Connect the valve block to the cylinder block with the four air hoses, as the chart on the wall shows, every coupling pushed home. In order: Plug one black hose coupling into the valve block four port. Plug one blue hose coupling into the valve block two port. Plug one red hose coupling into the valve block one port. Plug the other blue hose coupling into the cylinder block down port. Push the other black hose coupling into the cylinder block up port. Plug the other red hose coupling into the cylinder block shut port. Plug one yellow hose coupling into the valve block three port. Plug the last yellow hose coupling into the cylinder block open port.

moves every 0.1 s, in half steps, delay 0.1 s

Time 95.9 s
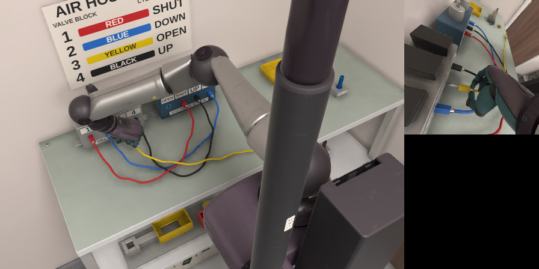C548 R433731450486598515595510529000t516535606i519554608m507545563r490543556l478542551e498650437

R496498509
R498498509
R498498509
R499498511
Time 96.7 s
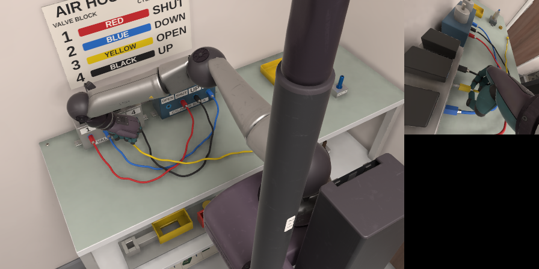C548 R432731453486598514595510529000t516535606i519554608m507545563r490543556l478542551e497651436

R501498504t503508497i502492496
Rt503509496i502491495m500500499
hold
R499498506t504514492i502486491m500500501
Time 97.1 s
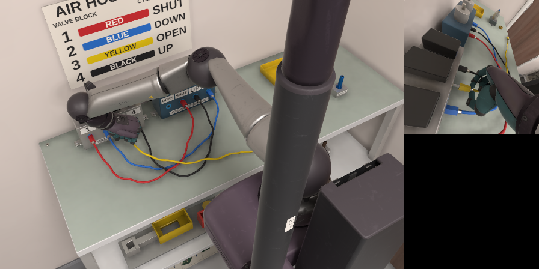C548 R432732453486598515595510529000t516536606i520554608m507545563r490543556l478541551e497651436

R493496514t504521487i503480485r500500501l500500501
R489496523t505524484i504478482
R488496528i505478483m500500499r500500499
R488496528r500500499l500500499
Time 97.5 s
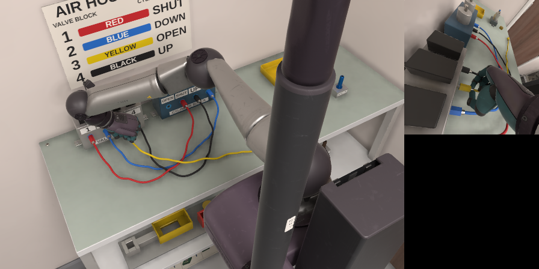C548 R431732455486598514595510529000t515537605i519554608m507545564r490543557l478541552e495651435

R486494534
R486496534
hold
hold
